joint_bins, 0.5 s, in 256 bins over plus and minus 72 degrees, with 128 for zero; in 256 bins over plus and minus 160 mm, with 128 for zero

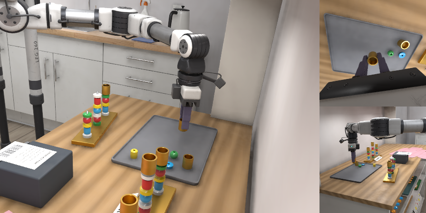R joints -50 91 93 77 89 88 116, 835 121 86, 0 1 -100, 59 -81 -1, 27. Torso joints 642. Base. Camera 1141 -587 436, -45 81 -37, 85 52 9

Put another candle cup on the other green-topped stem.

117 133 125 161 124 130 42 40 128 128 128 128
